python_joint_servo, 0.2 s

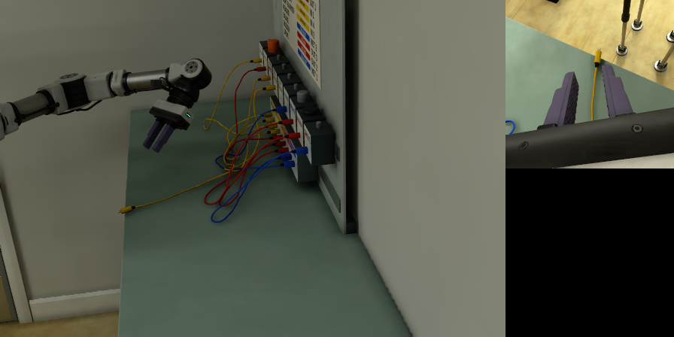R joints -51 89 81 76 43 116 101, 698 34 153, -60 -48 -64, -62 79 0, 28. Torso joints 606. Base. Camera 756 -1662 871, 10 90 -43, 99 -14 -6
arm.servo_j([-0.890, 1.554, 1.416, 1.327, 0.756, 2.025, 1.766])
arm.gripper.move(0.028)
torso.move(0.606)
base.move(0.000, 0.000, 0.000)

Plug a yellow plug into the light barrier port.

arm.servo_j([-0.831, 1.765, 1.690, 1.405, 0.600, 1.943, 2.028])
torso.move(0.604)
